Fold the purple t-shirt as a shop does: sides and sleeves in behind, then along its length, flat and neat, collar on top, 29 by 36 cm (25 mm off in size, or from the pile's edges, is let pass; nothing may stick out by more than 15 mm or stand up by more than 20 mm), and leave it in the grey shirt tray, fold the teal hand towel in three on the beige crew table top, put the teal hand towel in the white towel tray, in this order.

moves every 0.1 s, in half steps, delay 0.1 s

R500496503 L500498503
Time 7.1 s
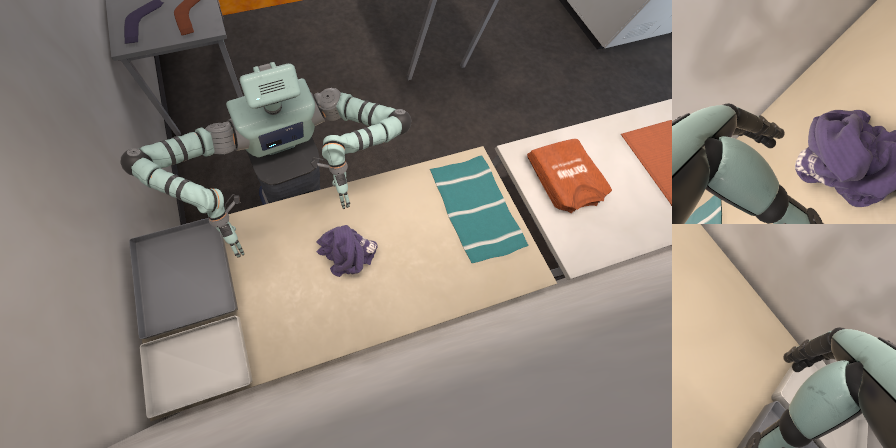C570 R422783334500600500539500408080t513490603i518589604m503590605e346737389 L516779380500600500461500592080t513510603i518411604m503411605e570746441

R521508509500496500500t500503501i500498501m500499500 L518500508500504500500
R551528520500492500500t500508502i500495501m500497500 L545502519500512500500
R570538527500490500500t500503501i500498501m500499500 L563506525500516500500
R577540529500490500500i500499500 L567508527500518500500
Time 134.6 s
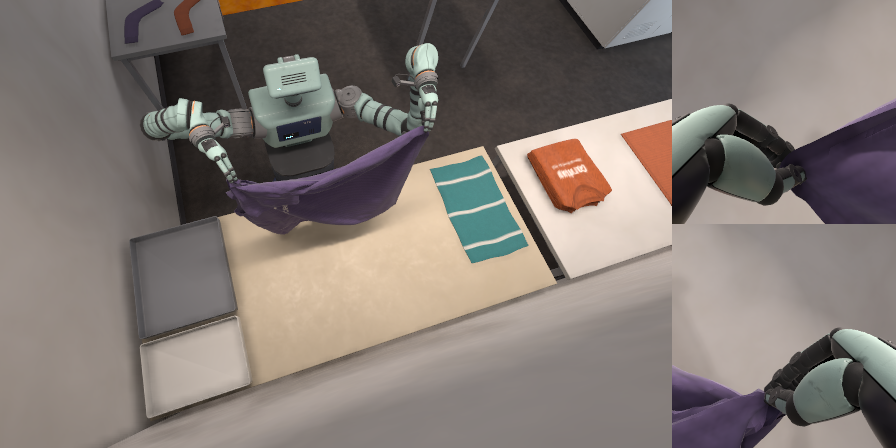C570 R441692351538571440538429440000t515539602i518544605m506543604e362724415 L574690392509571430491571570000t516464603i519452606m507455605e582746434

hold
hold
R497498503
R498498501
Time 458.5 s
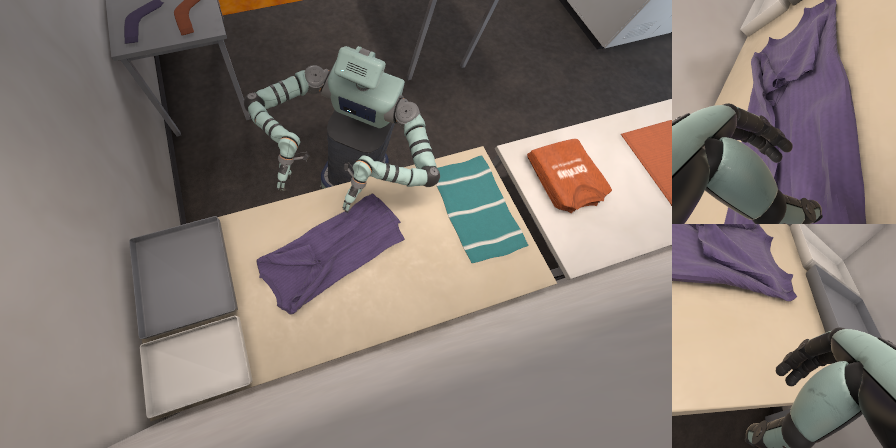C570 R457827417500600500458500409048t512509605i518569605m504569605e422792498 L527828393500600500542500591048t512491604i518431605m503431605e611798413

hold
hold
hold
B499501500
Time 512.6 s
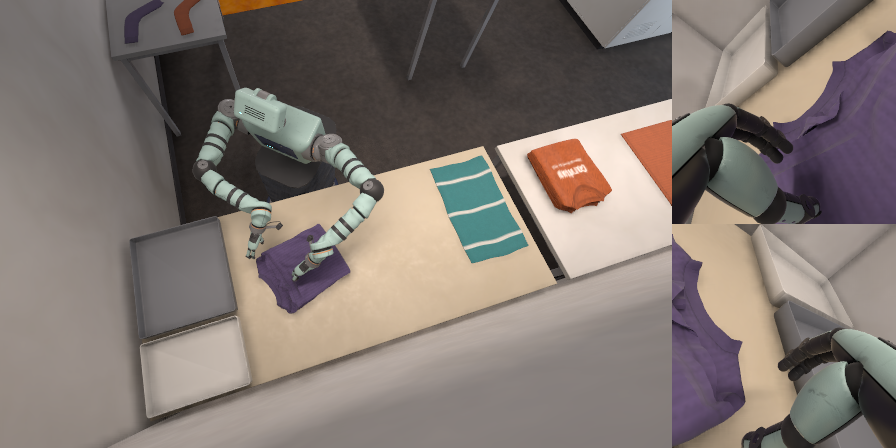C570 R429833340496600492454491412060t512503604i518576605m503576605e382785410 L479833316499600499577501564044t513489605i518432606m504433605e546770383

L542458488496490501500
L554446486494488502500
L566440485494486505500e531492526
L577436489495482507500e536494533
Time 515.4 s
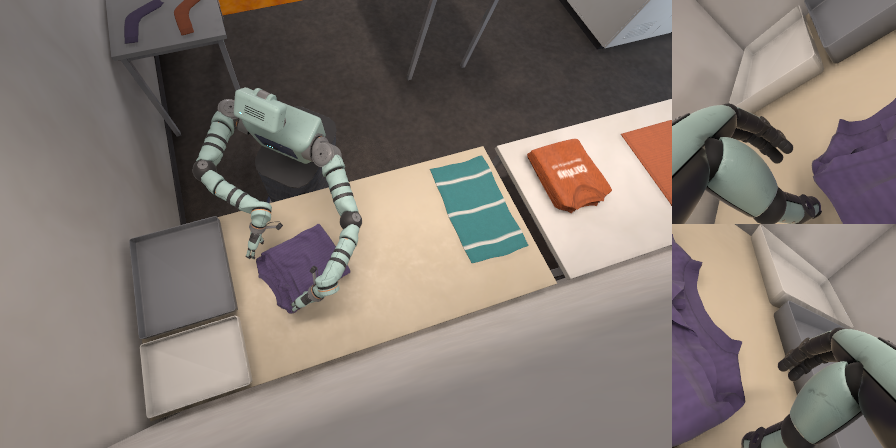C570 R429834340496600492454491412060t512503604i518576605m503576605e382785410 L476828286493600504580503560044t513489605i518432606m504433605e525800362

L479478500494508490500
L489486502496504493500
hold
hold
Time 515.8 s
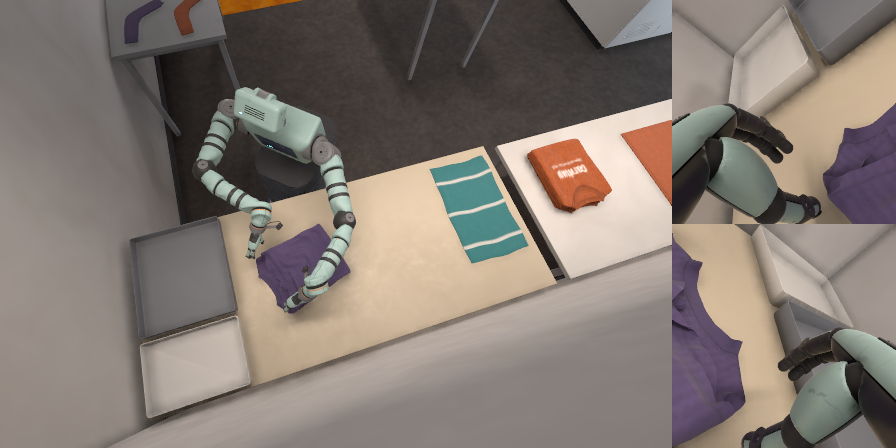C570 R429833340496600492454491412060t512503604i518576605m503576605e382785410 L473825285500600500583500556044t513489605i518432606m504433605e521798361

R502500493503506497500t500499500i500501500 L494508502t500502500i500499500m500498501
R503504485506510495500i500502500m500501500 L490520501502500499500t500503500i500497500m500497501
R503506482506512495500t500499500 L489526499502500496500m500497500
R503506482506512495500t500499500 L489526499502498496500t500503500
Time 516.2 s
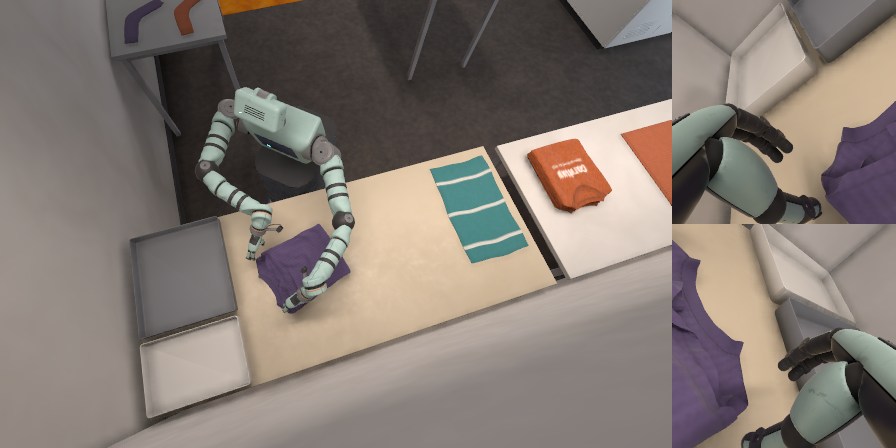C570 R430835338498600496450495414062t512502604i518577605m503577605e386787409 L471829284501600501583498556047t513491605i518431606m504430606e518799361

R503506485506512495500 L490524501502498496500i500498500m500498500
R502508487506512495500t500499500m500501500 L489522502502500496500t500503500i500497500m500497500
R502510490506512495500 L491522502502500496500
R501510492506512495500t500499500i500501500m500501500 L493522501502500496500t500503500i500497500m500497500
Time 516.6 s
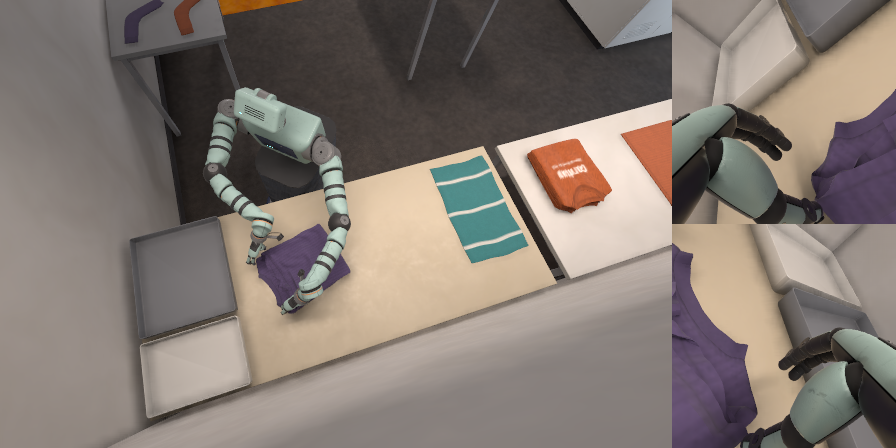C570 R431837334502600502441502419063t512501604i518577605m503578605e394789408 L469835283504600503582495556053t513493605i518428606m504428605e515801360

R500512494506512495500 L493522504502500496500
R499512498506510495500 L494520502502500496500
R498512501503506497500 L497520503
R498514501 L495518504
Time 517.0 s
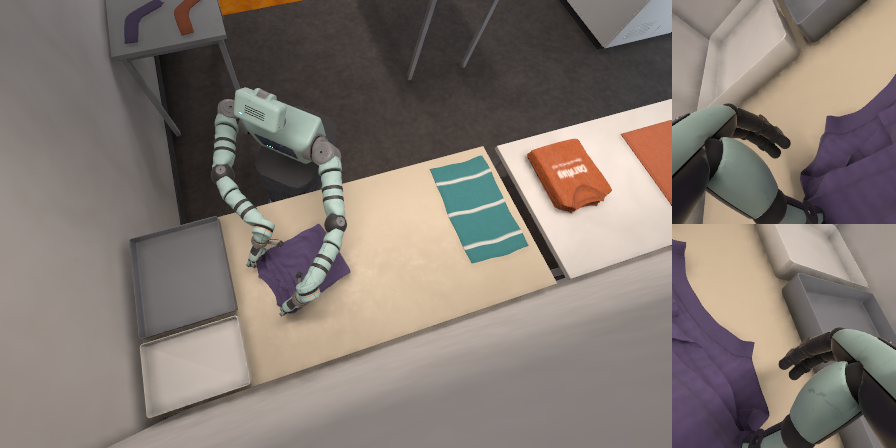C570 R431841332506600507435509424065t512501604i518578605m503578605e399791408 L468841283507600505582492556057t513495605i518426606m504425605e511802360

R500516503500500500500 L497520505
R497516503 L497520505502500499500
R497518503 L498518504
R497518503502500499500 L498518504
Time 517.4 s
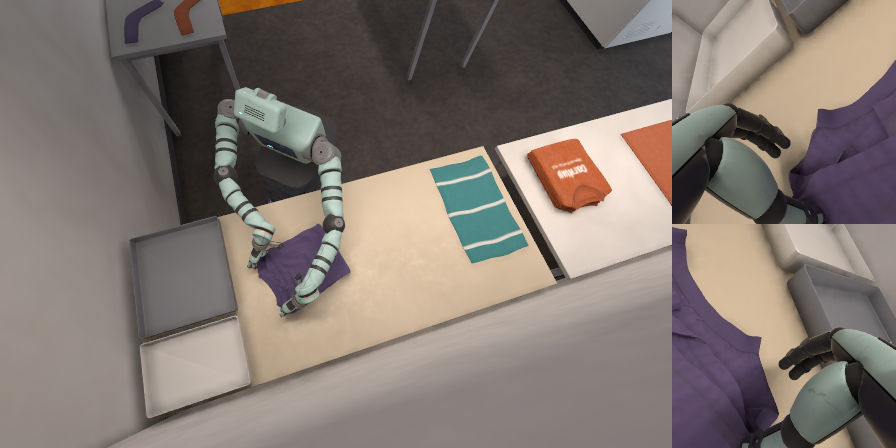C570 R431845331506600507435509425065t512501604i518578605m503578605e400794408 L467846283507600506582491556057t513496605i518426606m504425605e509804360

R498520504 L498518504
R500522506 L498518504
R498522504 L500516506
R498520504e511506501 L500514506500500497500
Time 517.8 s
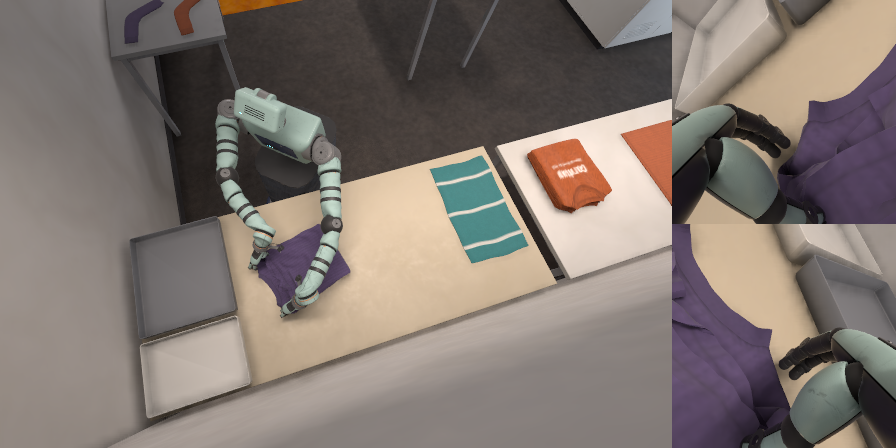C570 R431851331506599508435510425065t512501604i518578605m503578605e401797408 L467852282508600506582491556057t513496605i518426606m504425605e508807360

R498510504 L500506506
R498500504499500498500
hold
Rt501500500
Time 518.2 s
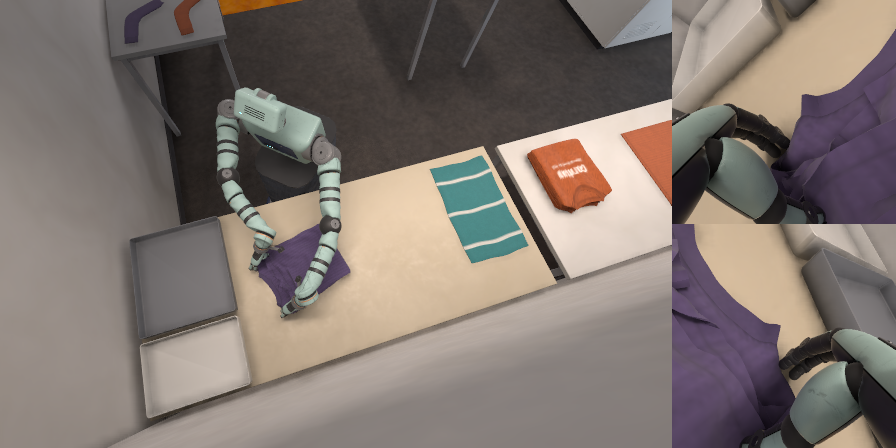C570 R431853331507599508435510425065t512500604i518578605m503578605e401797408 L467853282509599506582489556058t513496605i518426606m504425605e507807360

hold
hold
L498496507
Lt500501499
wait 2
